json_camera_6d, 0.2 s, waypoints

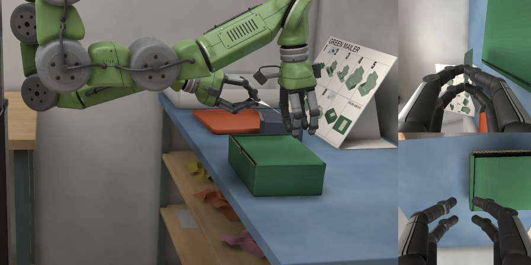R 218 -11 1432, 12 95 30, -19 -28 94, 25, tips 19 -21 147, 18 20 147, -18 20 147, -18 -20 147. L 133 -84 1665, 93 26 25, -32 92 21, 0, tips 19 4 146, 18 -6 146, -18 -4 146, -18 5 146. Base. Camera 531, 5 -96 -27
{"right": {"position": [0.218, -0.011, 1.432], "rotation": [-0.975, 0.169, -0.142, -0.185, -0.277, 0.943], "gripper": 0.025, "thumb": [0.019, -0.021, 0.147], "index": [0.018, 0.020, 0.147], "middle": [-0.018, 0.020, 0.147], "ring": [-0.018, -0.020, 0.147]}, "left": {"position": [0.133, -0.084, 1.665], "rotation": [0.180, 0.277, -0.944, -0.318, 0.925, 0.211], "gripper": 0.000, "thumb": [0.019, 0.004, 0.146], "index": [0.018, -0.006, 0.146], "middle": [-0.018, -0.004, 0.146], "ring": [-0.018, 0.005, 0.146]}, "base": [0.000, 0.000, 0.000]}

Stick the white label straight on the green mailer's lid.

{"right": {"position": [0.217, -0.011, 1.432], "rotation": [-0.974, 0.179, -0.139, -0.186, -0.279, 0.942], "gripper": 0.025, "thumb": [0.019, -0.020, 0.147], "index": [0.018, 0.021, 0.147], "middle": [-0.018, 0.021, 0.147], "ring": [-0.018, -0.021, 0.147]}, "left": {"position": [0.143, -0.065, 1.612], "rotation": [0.097, 0.277, -0.956, -0.322, 0.918, 0.233], "gripper": 0.000, "thumb": [0.019, -0.027, 0.124], "index": [0.018, 0.037, 0.112], "middle": [-0.018, 0.038, 0.112], "ring": [-0.018, -0.033, 0.115]}, "base": [0.000, 0.000, -0.001]}
